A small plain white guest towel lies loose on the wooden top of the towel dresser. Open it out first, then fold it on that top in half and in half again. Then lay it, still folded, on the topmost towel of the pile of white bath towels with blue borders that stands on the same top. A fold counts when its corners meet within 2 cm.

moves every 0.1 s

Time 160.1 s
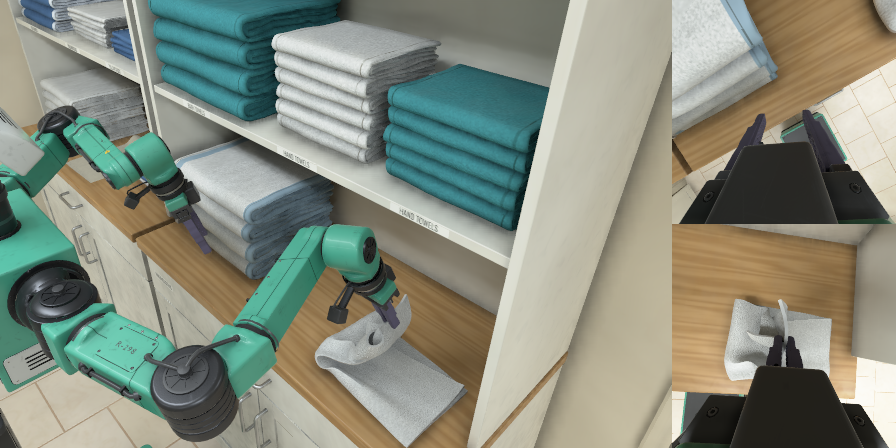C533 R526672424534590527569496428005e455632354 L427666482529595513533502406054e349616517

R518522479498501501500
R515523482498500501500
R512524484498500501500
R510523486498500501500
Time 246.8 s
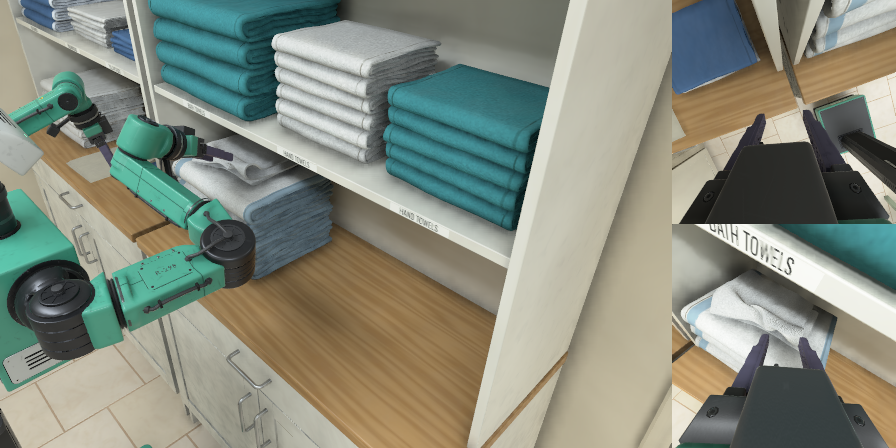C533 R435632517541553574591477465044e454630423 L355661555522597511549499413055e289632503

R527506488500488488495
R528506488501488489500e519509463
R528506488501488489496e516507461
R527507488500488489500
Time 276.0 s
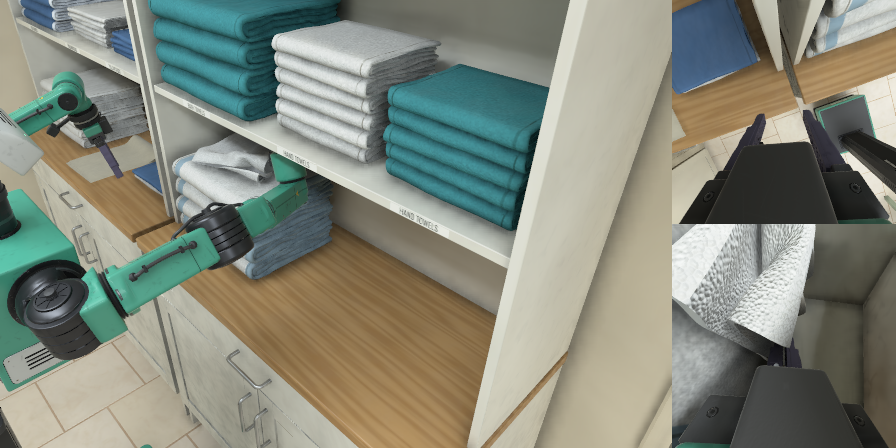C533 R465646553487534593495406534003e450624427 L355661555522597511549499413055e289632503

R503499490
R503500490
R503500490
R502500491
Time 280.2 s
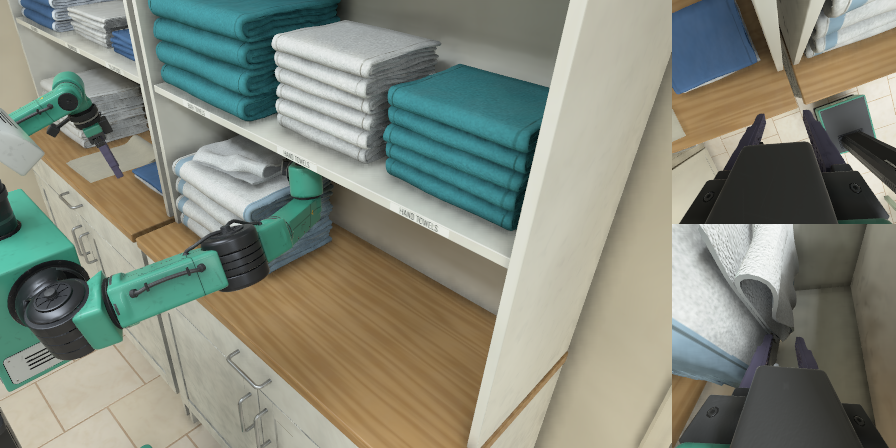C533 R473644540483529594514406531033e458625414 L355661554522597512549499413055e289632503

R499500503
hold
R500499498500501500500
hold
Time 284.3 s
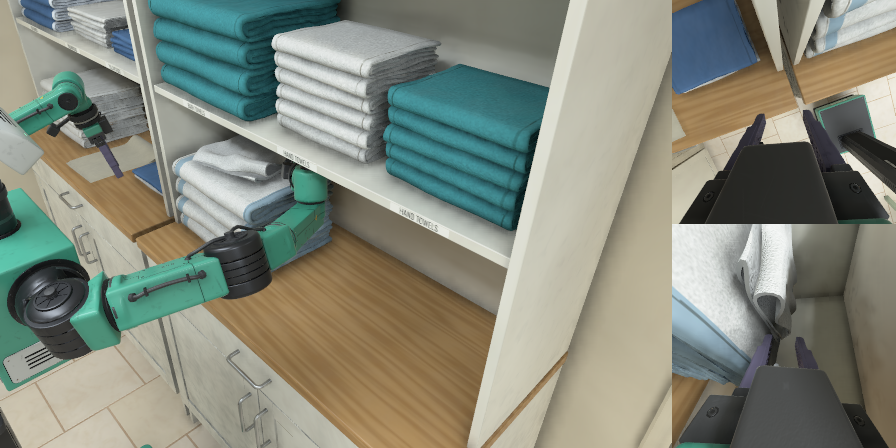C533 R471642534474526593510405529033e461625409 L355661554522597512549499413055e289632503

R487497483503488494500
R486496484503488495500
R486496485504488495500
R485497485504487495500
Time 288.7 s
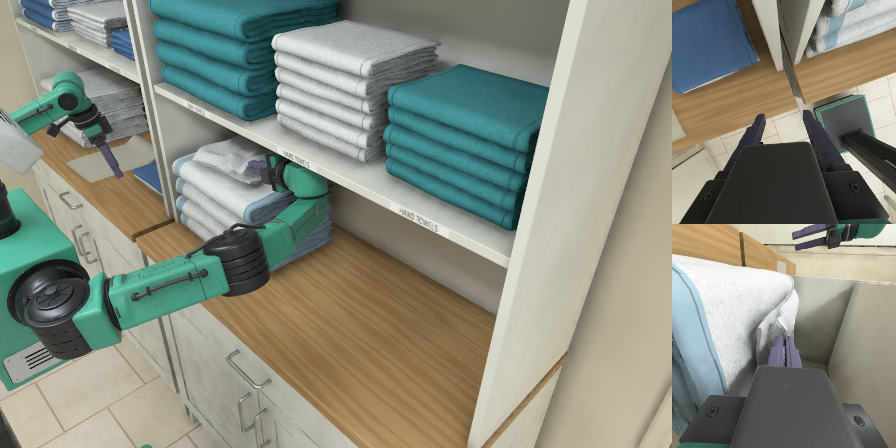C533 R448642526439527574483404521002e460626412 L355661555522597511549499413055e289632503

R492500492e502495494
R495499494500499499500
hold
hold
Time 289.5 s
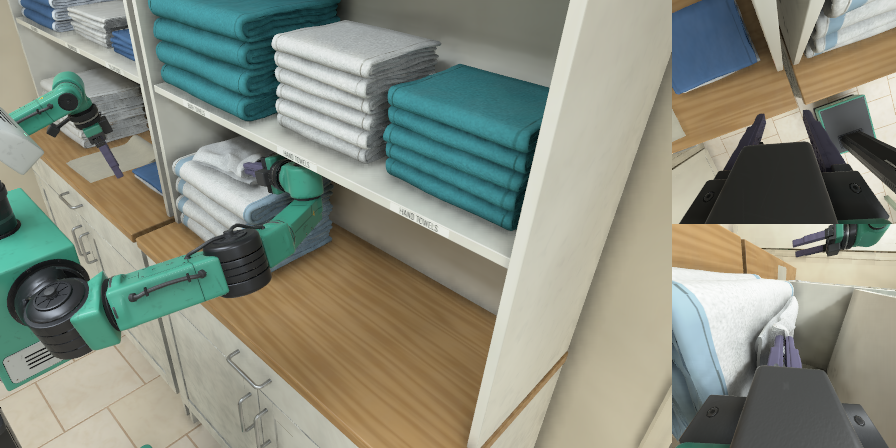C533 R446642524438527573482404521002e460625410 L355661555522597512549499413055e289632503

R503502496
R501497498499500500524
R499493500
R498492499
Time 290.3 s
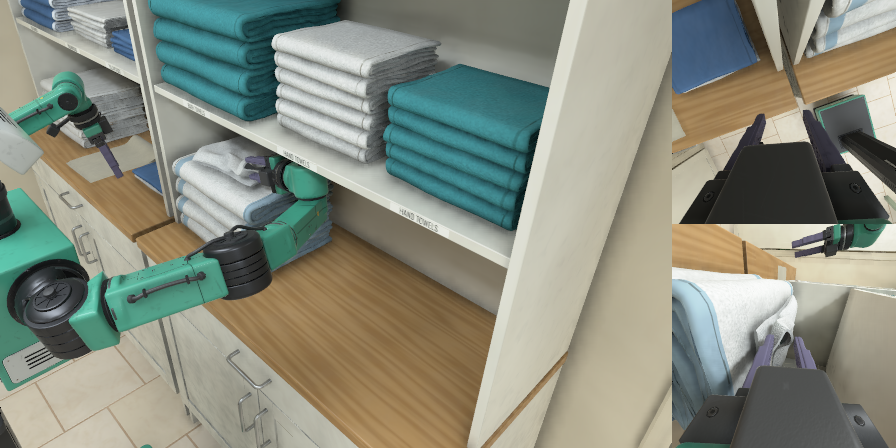C533 R449641521438528573482404521029e461624407 L355661555522597512549499413055e289632503

R510497489500501500500
R512498491500502501505
R514498495501505501500
R517499500502507501500
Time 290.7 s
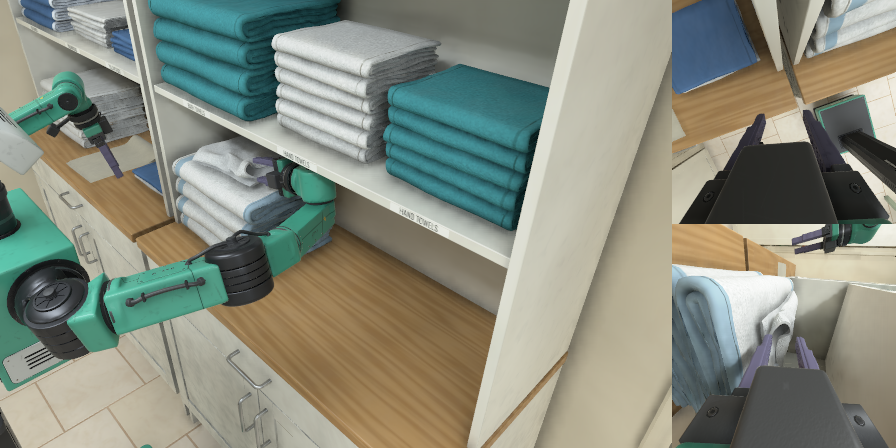C533 R454640518441527576484404521034e462624404 L355661555522597512549499413055e289632503

R518500506503510502500
R518500511503511502500
R511500508502508501500
hold
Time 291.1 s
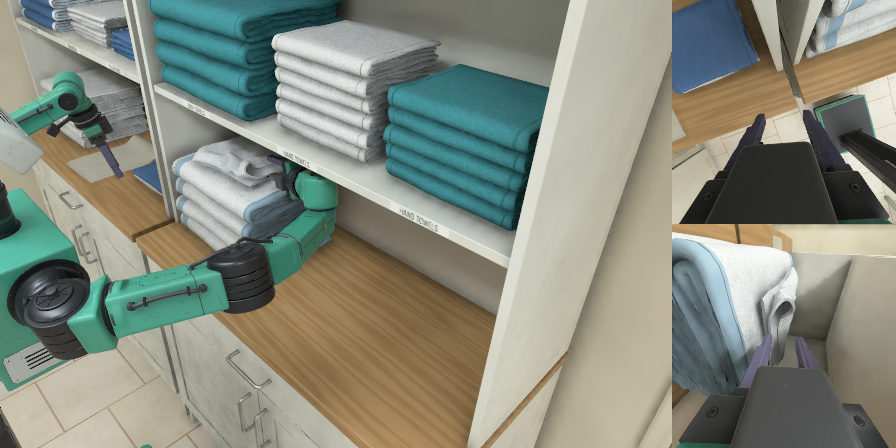C533 R461640522450523584488403520034e463626403 L355661555522597512549499413055e289632503

hold
hold
hold
R507500507499506500500
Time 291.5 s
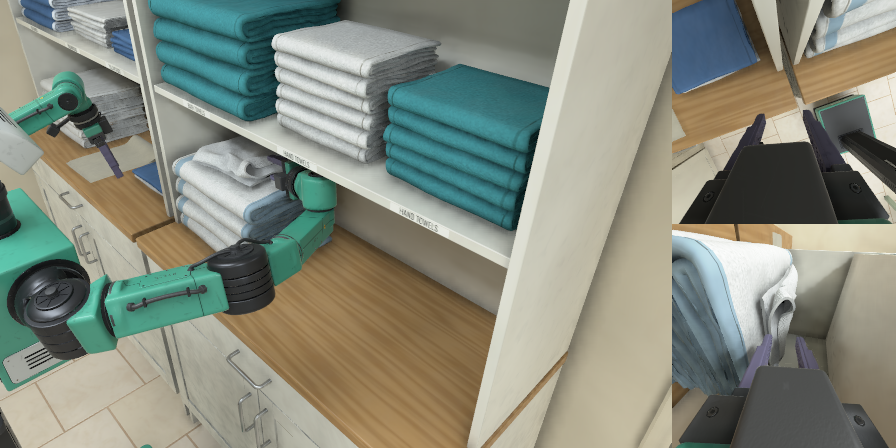C533 R461640522451523584489403519034e463627403 L355661554522597512549499413055e289632503

R515501516499511500497
R519501520499514499500
R520501519499515499500
R519501518499515499500
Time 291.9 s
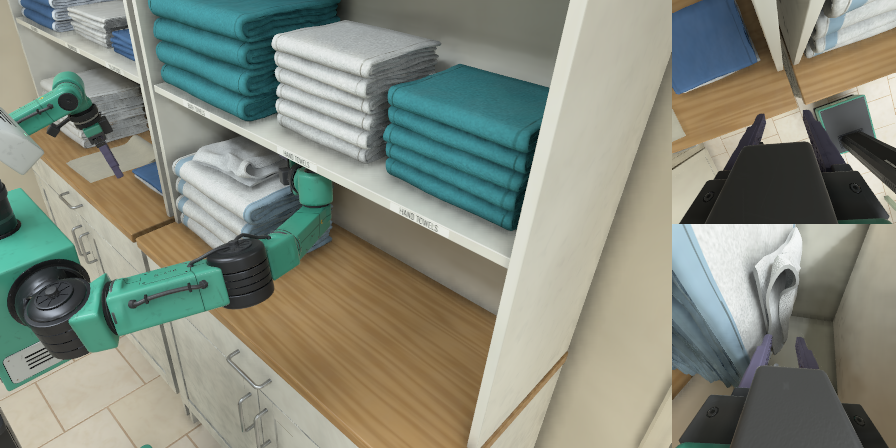C533 R468641530467525591492403523034e462626406 L355661555522597512549499413055e289632503

R518501517499514499500
R511501510499509500500
R504500503
hold
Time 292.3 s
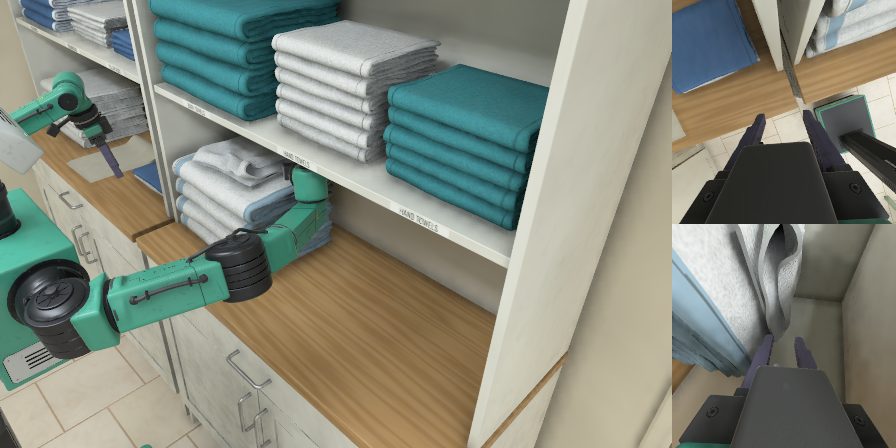C533 R473642535479526594495403525031e461626409 L355661555522597512549499413055e289632503

hold
hold
R500499498
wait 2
R498499498502498493500
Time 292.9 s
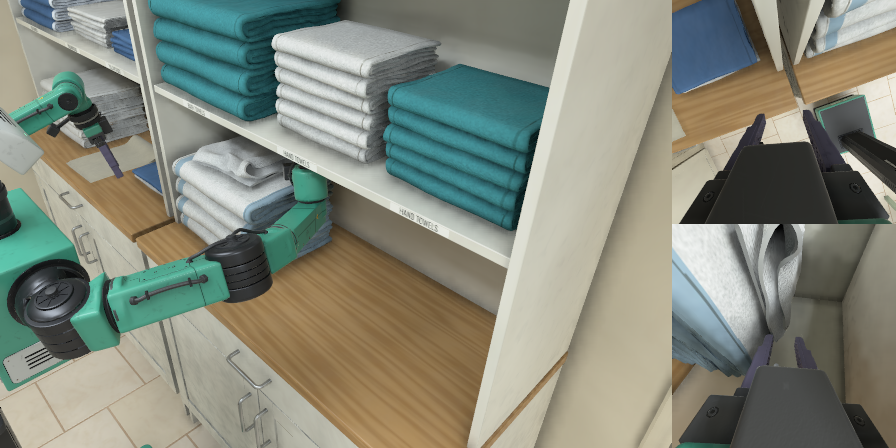C533 R473642535479526594493403525031e461626409 L355661555522597512549499413055e289632503

R496499498504496486500
R494499498504495483500
R494499498504494483500
R494498498505494484500e500501500
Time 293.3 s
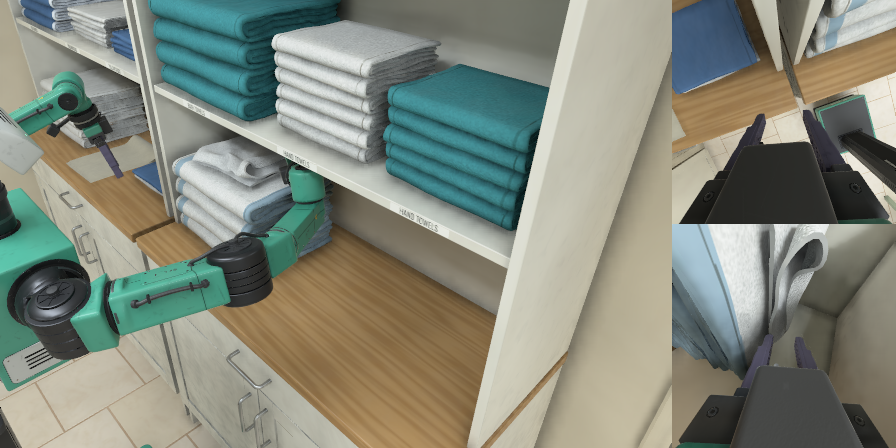C533 R471641535478525594468407517031e461628408 L355661554522597512549499413055e289632503

R495499497505494484503e500501501
R495499497504494484500e500503500
R495499497504495485500
R497499498503497490500
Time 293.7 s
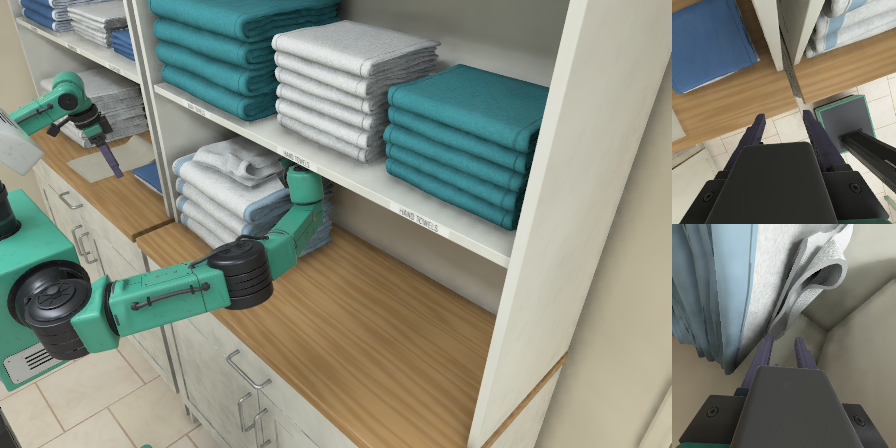C533 R469641535476524594447416509031e461628408 L355661555522597512549499413055e289632503

hold
hold
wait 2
R505496483501510513500
R510493469503520526500
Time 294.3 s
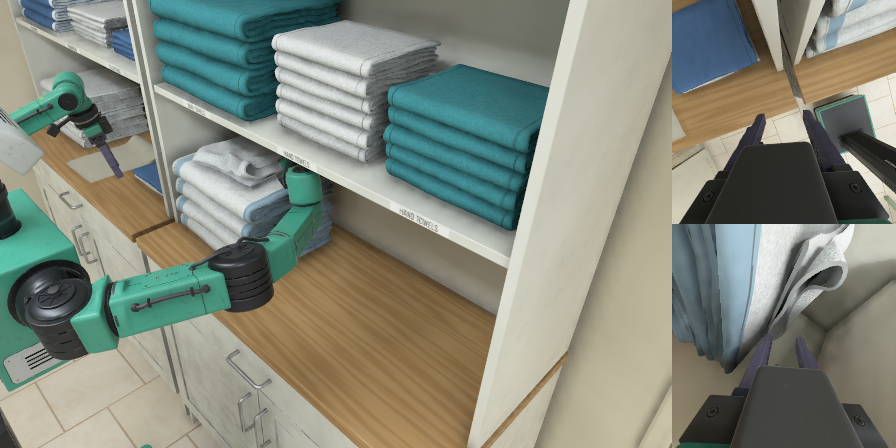C533 R469641533480523595453413511034e463629404 L355661555522597511549499413055e289632503

R510491464505523531500
R506493469506523531500
R503496475507522531500
R501497478507522532500
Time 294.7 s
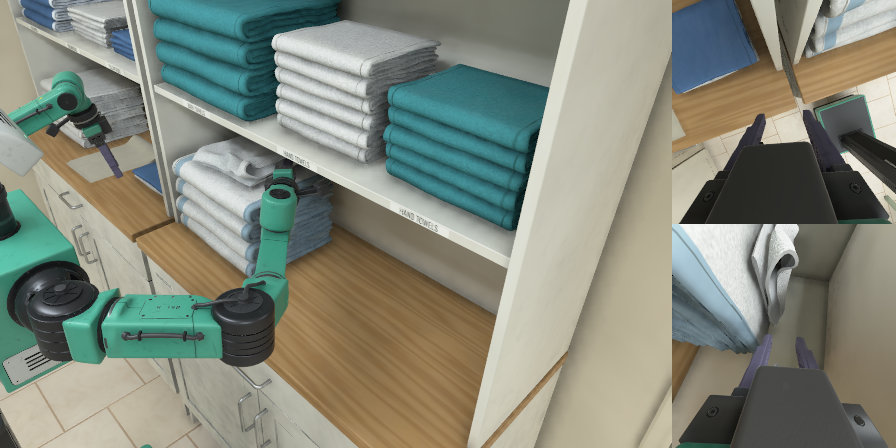C533 R473638519506511599500401511034e465639387 L355661554522597512549499413055e289632503

R500498480508522532500
R498498481508521532500
R497498483508519533500
R495498485508516534500
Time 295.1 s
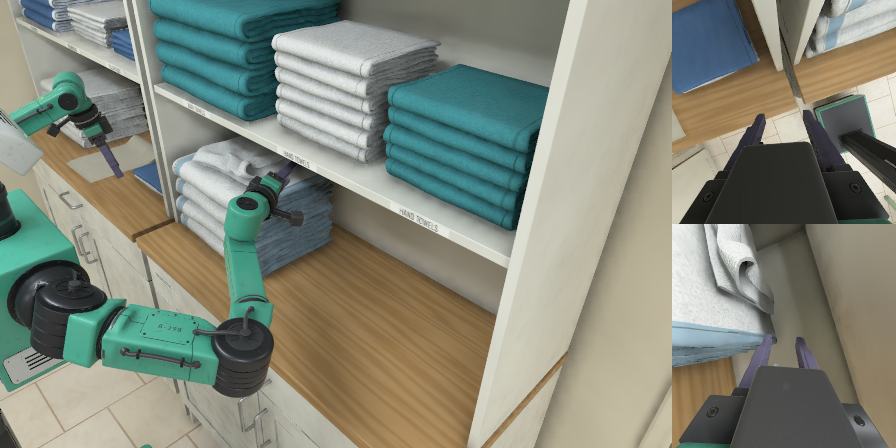C533 R472638511531510595547412494034e463649384 L355661554522597511549499413055e289632503

R493500487508512535500
R492500488508509537500e498506502
R491500490509506538500e498505500
R490499492509504538500e499503499
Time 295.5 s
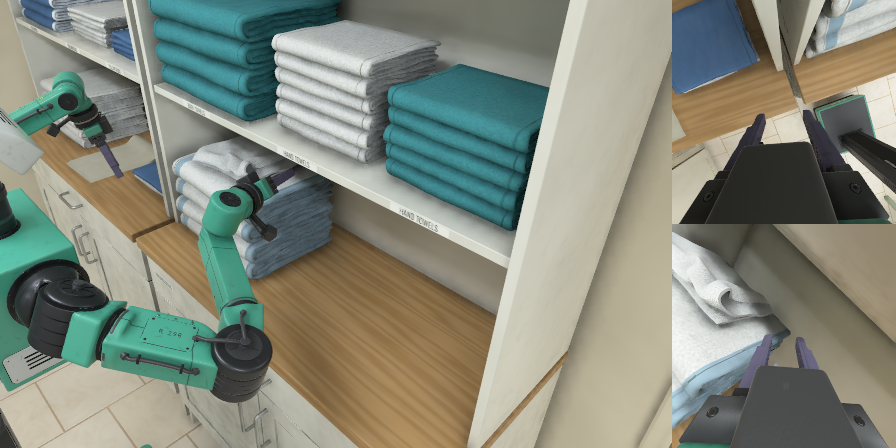C533 R469638506536518591584451476034e462652384 L355661555522597512549499413055e289632503

R490499493509503537500
R490499494508502537500
R488500497506501538500
R486499500504500539500
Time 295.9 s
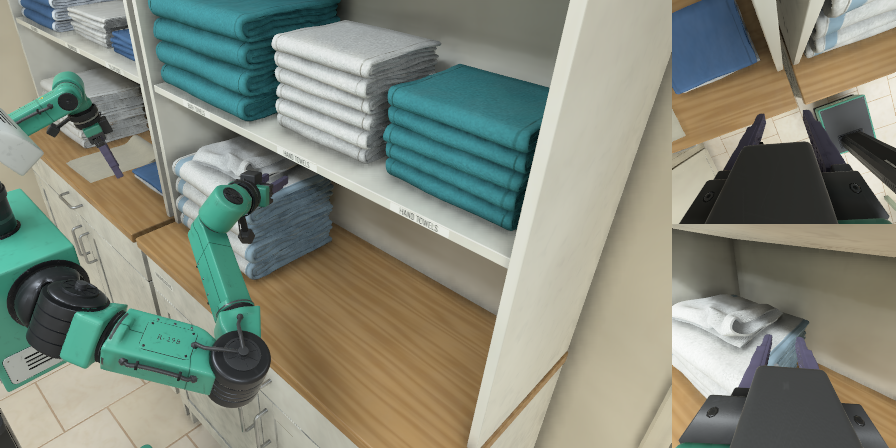C533 R465638505527525593595505471034e461654383 L355661554522597512549499413055e289632503

R485499503503498538500
R484500506501497538500
R483500509500495538500
R482499511499494538500
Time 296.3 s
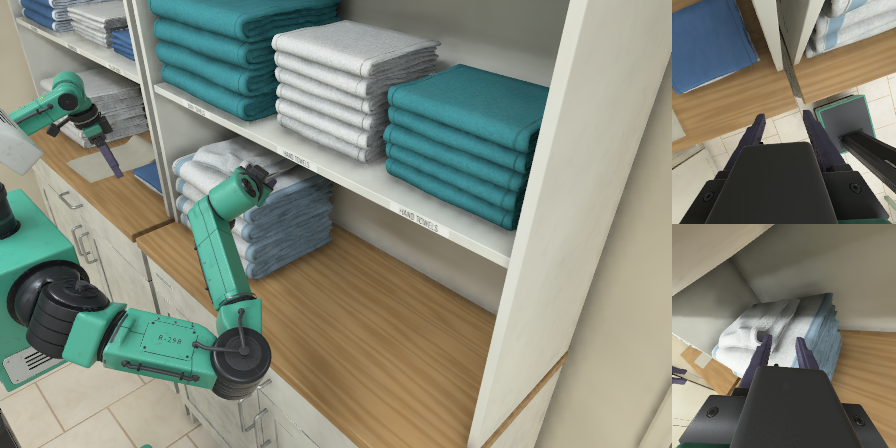C533 R458638508506534594578557475034e461655387 L355661554522597512549499413055e289632503

R482498511499494539500
R482498511499494539500
R482498511499494538500
R483497510499494535500e496507512
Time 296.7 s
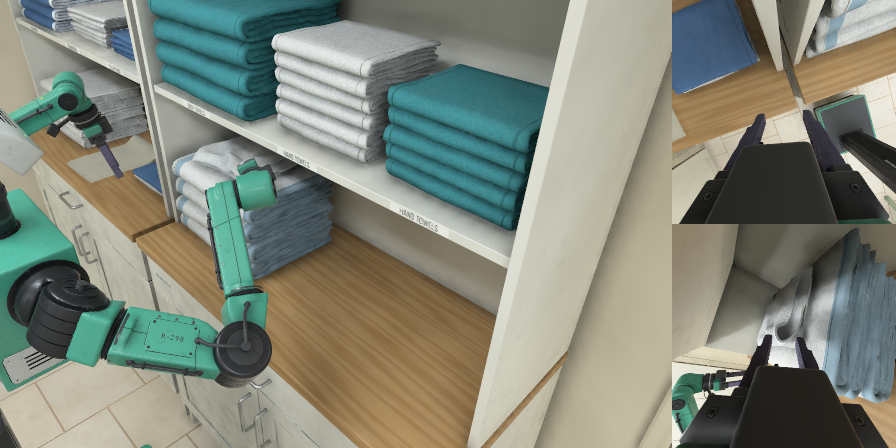C533 R450638513479531593536591478034e460657393 L355661554522597512549499413055e289632503

R489497505500496522500e498503507
R496498501500499508500
hold
R500499498
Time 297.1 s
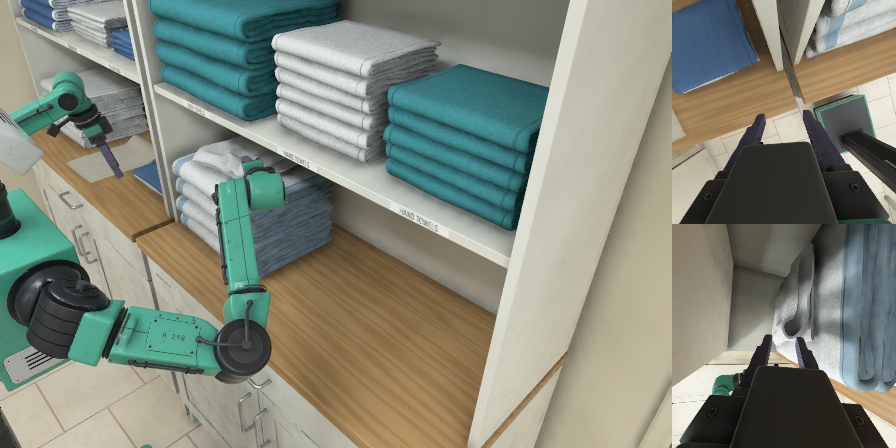C533 R448637515470526592518596478034e459658395 L355661554522597512549499413055e289632503

hold
hold
R500500506500498502500
R500501513499496505497
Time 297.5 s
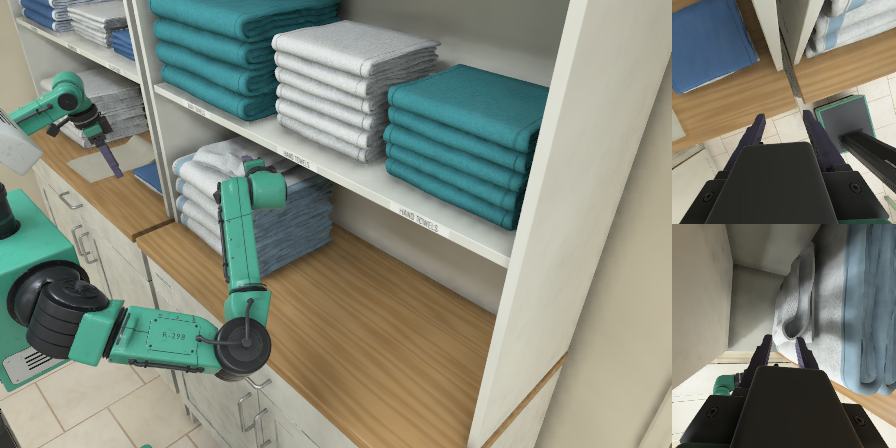C533 R448638517467526591517596479034e459658396 L355661554522597512549499413055e289632503

R499502516498497505500
R498502515499498503500
R496501513500499501500
R494501511
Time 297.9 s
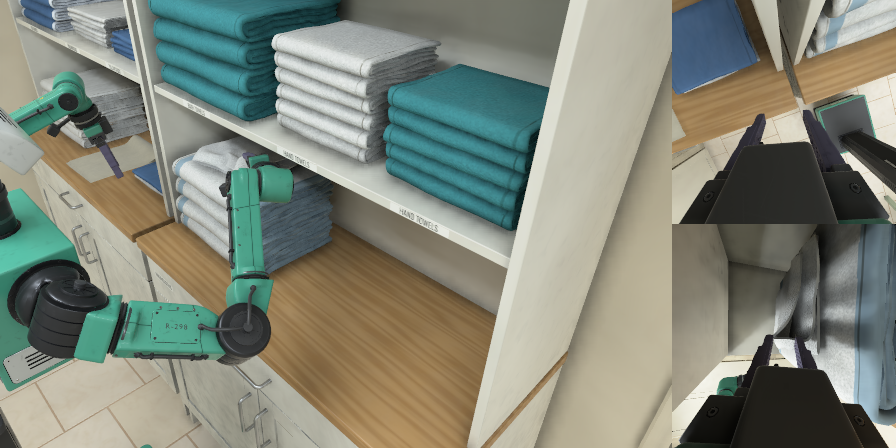C533 R447639524464526589513596477031e458657403 L355661555522597512549499413055e289632503

R493501511500500500500
R493501511
R492502511
R493502510500500500493
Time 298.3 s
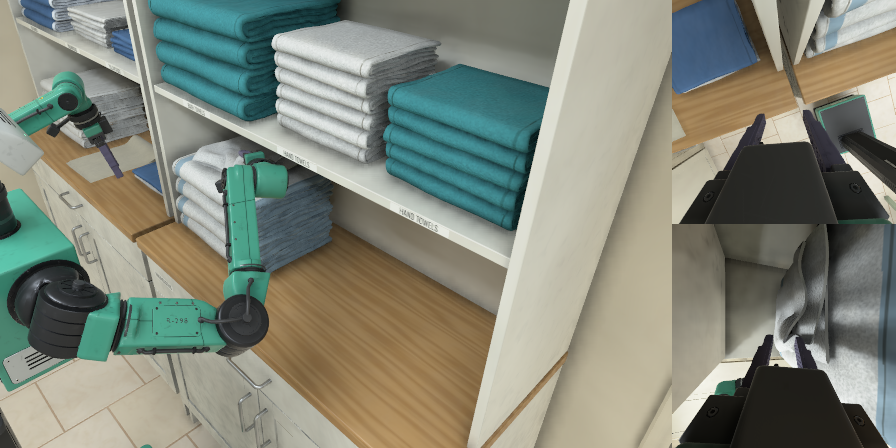C533 R443640529463526589513596477031e457657408 L355661555522597512549499413055e289632503

R496501505
R499501500500501500485
R500501498
R500501498501500500492
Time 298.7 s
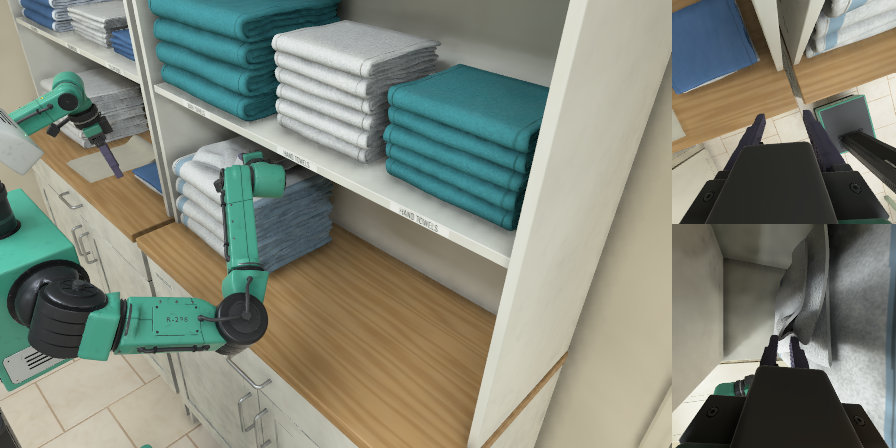C533 R443640530464526589513596477007e456657409 L355661554522597512549499413055e289632503

R500501498
R501502498500500500495
hold
R500501497
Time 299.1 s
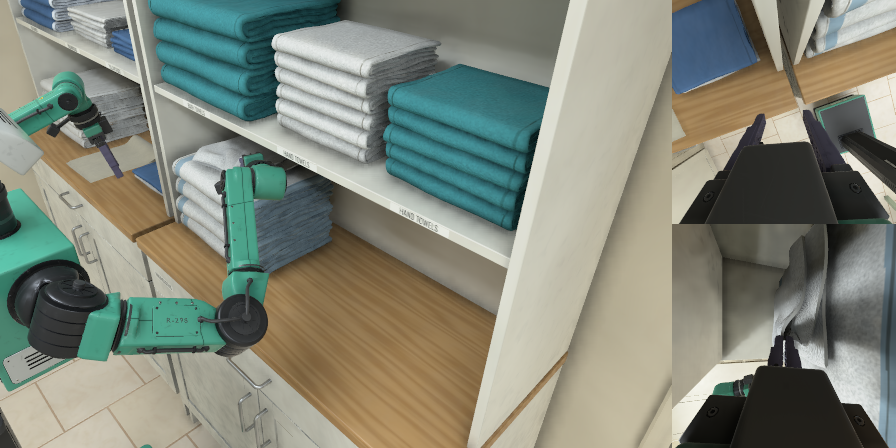C533 R443641530464526589513596477003e456657409 L355661555522597512549499413055e289632503

hold
hold
hold
hold
hold
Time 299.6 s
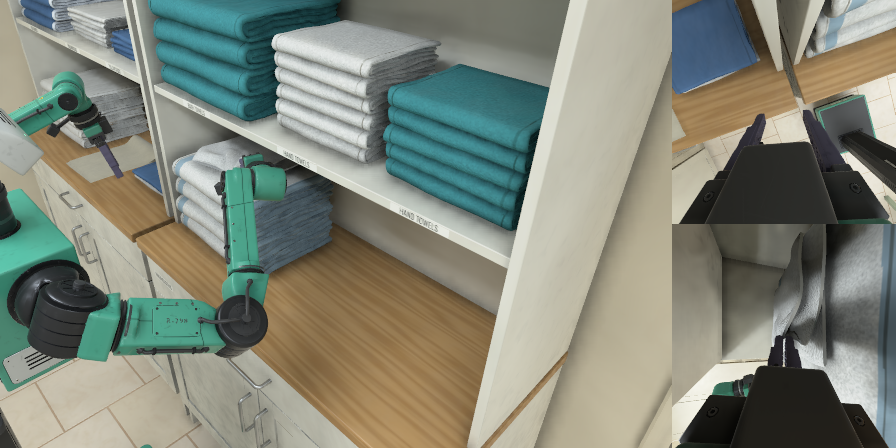C533 R443642530464526589513596477002e456658409 L355661555522597512549499413055e289632503

hold
hold
hold
hold
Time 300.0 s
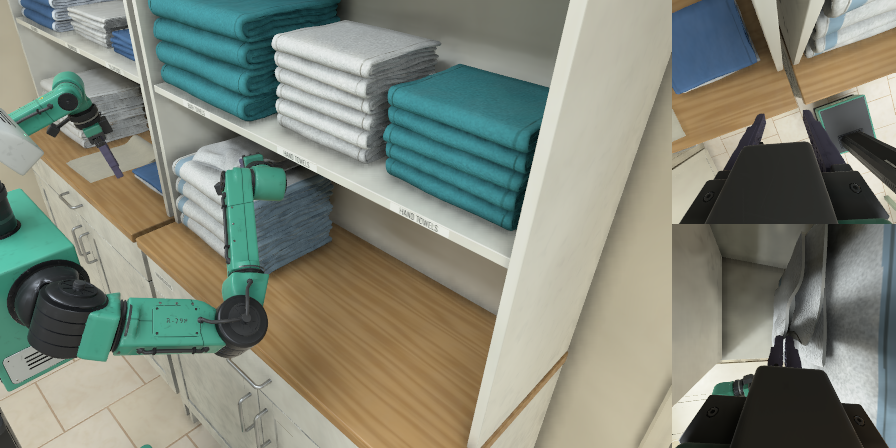C533 R443642530464526589513596477003e456658409 L355661555522597512549499413055e289632503

hold
hold
hold
hold
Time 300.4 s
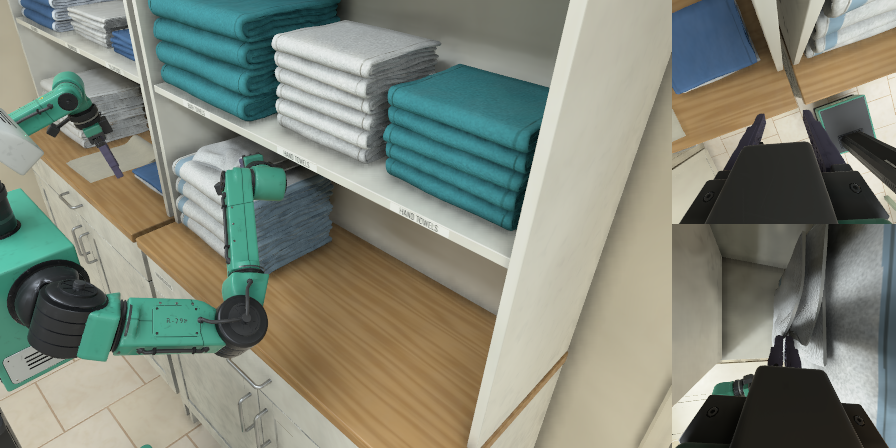C533 R443642530464526589513596477003e456658409 L355661555522597512549499413055e289632503

hold
hold
hold
hold
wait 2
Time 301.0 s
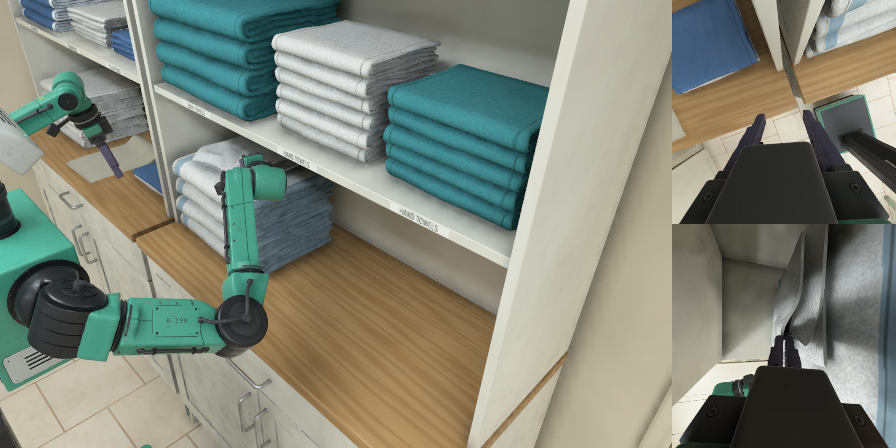C533 R443642530464526589513596477003e456658409 L355661555522597512549499413055e289632503

hold
hold
hold
hold
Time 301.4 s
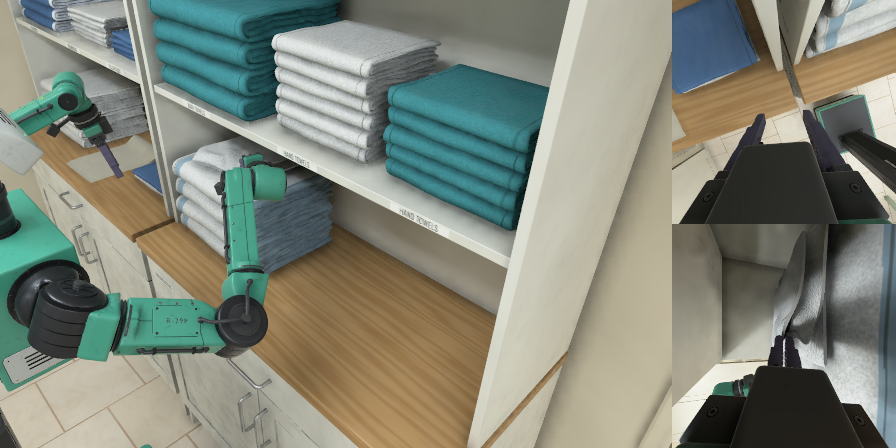C533 R443642530464526589513596477003e456658409 L355661555522597512549499413055e289632503

hold
hold
hold
hold
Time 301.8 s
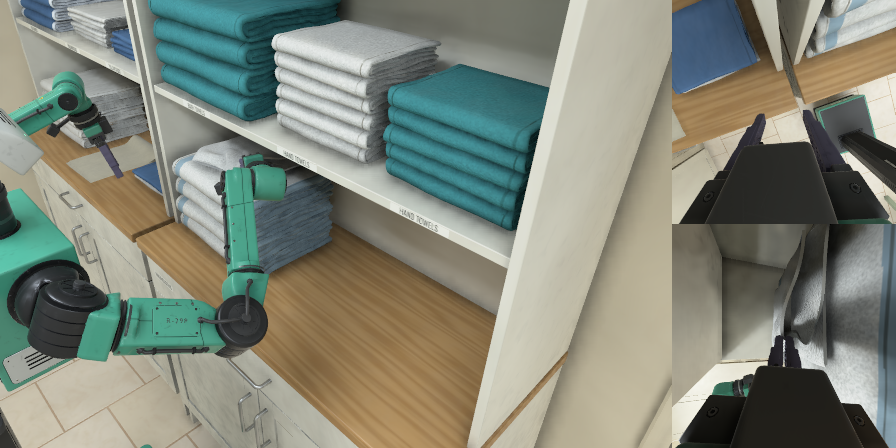C533 R443642530464526589513596477003e456658409 L355661555522597512549499413055e289632503

hold
hold
hold
hold
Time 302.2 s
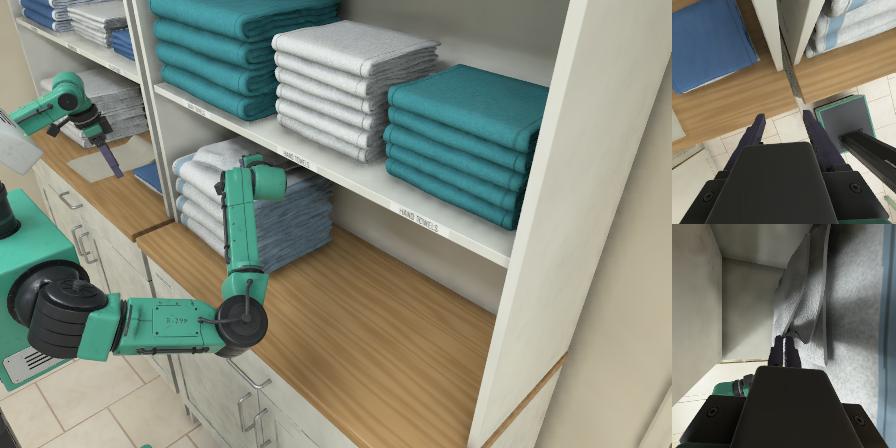C533 R443641530464526590513597477002e456658409 L355661555522597512549499413055e289632503

hold
hold
hold
hold
hold
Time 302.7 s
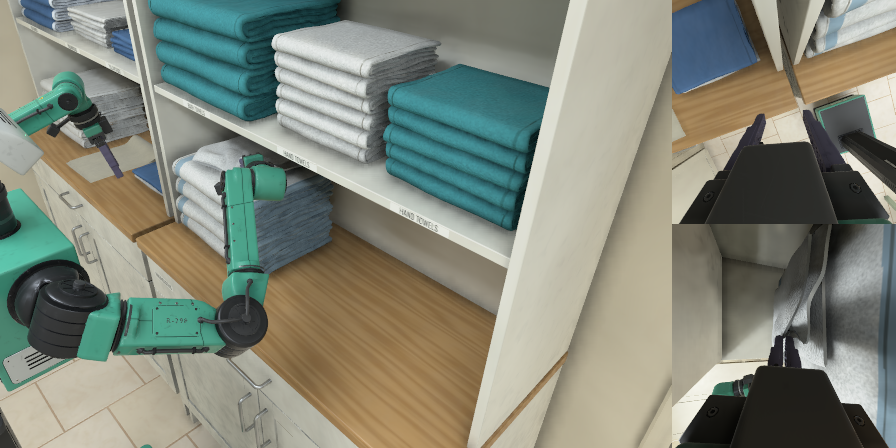C533 R443642530464526589513596477002e456658409 L355661555522597512549499413055e289632503

hold
hold
hold
hold
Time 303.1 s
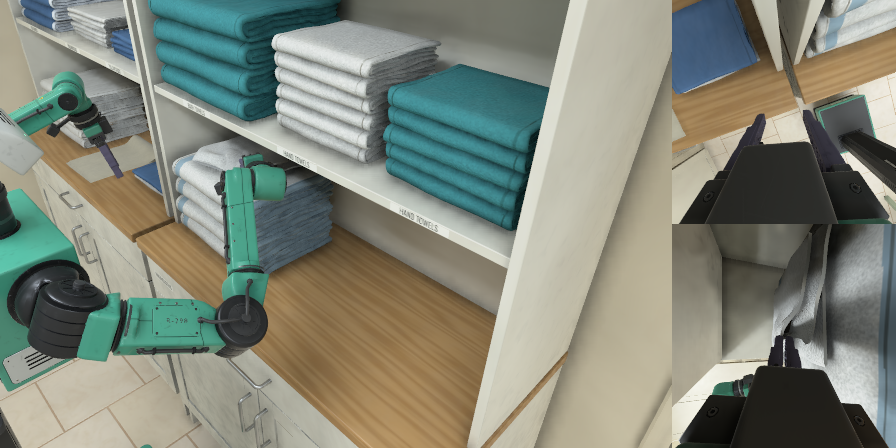C533 R443642530464526589513596477003e456658409 L355661555522597512549499413055e289632503

hold
hold
hold
hold
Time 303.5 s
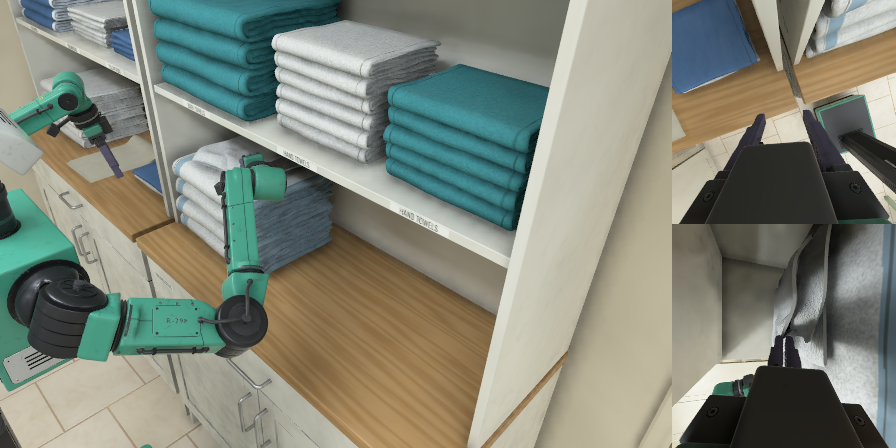C533 R443642530464526589513596477003e456658409 L355661555522597512549499413055e289632503

hold
hold
hold
hold
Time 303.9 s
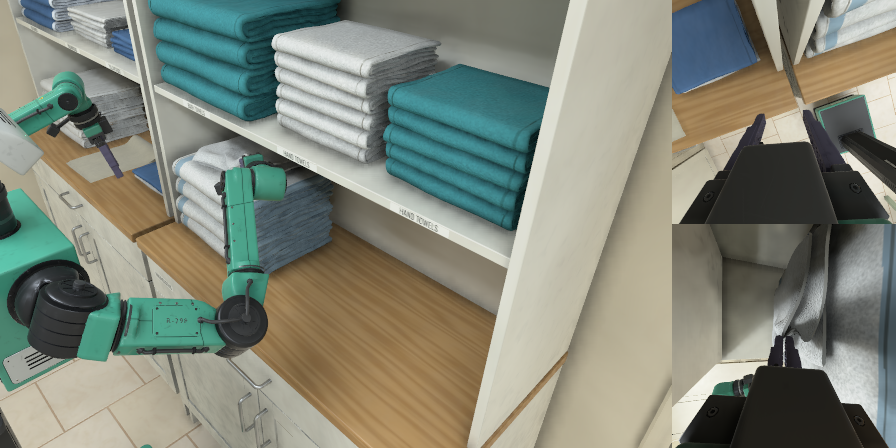C533 R443641530464526589513596477003e456658409 L355661555522597512549499413055e289632503

hold
hold
hold
hold
